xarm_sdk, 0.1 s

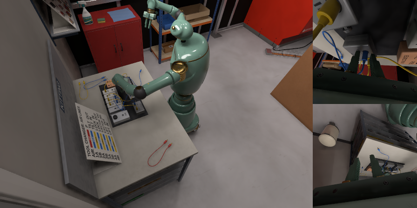R 451 -373 1154, 15 41 -90, -94 33 -1, 26. L 543 172 917, 7 -62 -78, 99 11 0, 26. Base. Camera 47 1158 2020, 12 -59 -80, -98 -20 0
right.set_servo_cartesian([451.2, -372.9, 1154.5, -179.4, 25.9, -109.2])
right.set_gripper_position(205)
left.set_servo_cartesian([542.9, 171.7, 917.0, -179.8, 38.5, 96.5])
left.set_gripper_position(201)
base.move(0.0, 0.0, 0.0)

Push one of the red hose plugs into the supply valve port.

right.set_servo_cartesian([451.0, -372.9, 1154.5, -179.4, 25.9, -109.2])
left.set_servo_cartesian([541.6, 187.9, 944.6, -179.9, 38.6, 96.5])
